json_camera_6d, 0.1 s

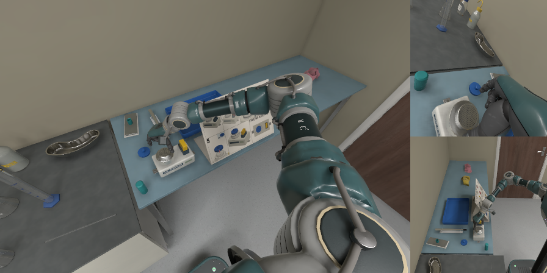R -188 45 705, -3 67 74, -95 -26 20, 61, tips 15 -5 125, 15 98 126, 6 43 74, -10 40 66, -21 39 59. Base. Camera 1534, 0 -65 -76
{"arm": {"position": [-0.188, 0.045, 0.705], "rotation": [-0.326, 0.695, -0.641, -0.945, -0.260, 0.199], "gripper": 0.061, "thumb": [0.015, -0.005, 0.125], "index": [0.015, 0.098, 0.126], "middle": [0.006, 0.043, 0.074], "ring": [-0.010, 0.040, 0.066], "little": [-0.021, 0.039, 0.059]}, "base": [0.000, 0.000, 0.000]}

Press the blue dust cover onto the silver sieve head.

{"arm": {"position": [-0.207, 0.017, 0.699], "rotation": [-0.401, 0.609, -0.684, -0.913, -0.322, 0.249], "gripper": 0.045, "thumb": [0.015, 0.006, 0.124], "index": [0.015, 0.086, 0.125], "middle": [0.006, 0.043, 0.074], "ring": [-0.010, 0.040, 0.066], "little": [-0.021, 0.039, 0.059]}, "base": [0.000, 0.000, 0.000]}
